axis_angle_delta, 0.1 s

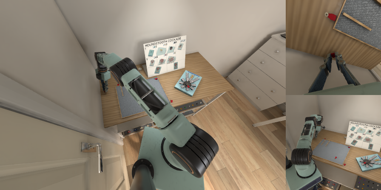R 373 570 53, -29 11 -95, -36 -93 0, 15. Base. Camera -14 150 731, 50 11 -86, 22 -98 0

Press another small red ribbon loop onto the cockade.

position: 0.4 -1.5 1.7; rotation: -0.24 -0.05 -0.97 2.1; gripper: 0.0
base: 0.0 0.0 0.0
